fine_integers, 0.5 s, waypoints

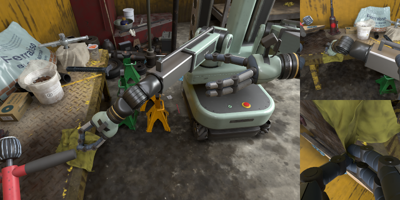R 561 -769 514, 26 -78 -56, 49 61 -62, 0, tips 0 -3 146, 12 5 148, -12 -1 146. L 540 -370 759, -27 -95 -18, -96 28 0, 126, tips 0 75 145, 12 -74 147, -12 -74 147. Camera 916 -546 1024, -73 3 -68, 8 100 -4
56069,-76861,51436,4779,23788,-11131,0,0,-312,14563,1151,494,14772,-1151,-104,14569,54049,-36971,75927,11087,-14747,9275,12610,0,7511,14546,1152,-7407,14654,-1152,-7407,14654

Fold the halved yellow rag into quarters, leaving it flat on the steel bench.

56526,-78662,47949,6027,25103,-9915,56,0,1084,13832,1151,-796,14170,-1152,-904,14155,54031,-36989,75929,11086,-14750,9275,12610,0,7516,14544,1151,-7410,14652,-1152,-7409,14652
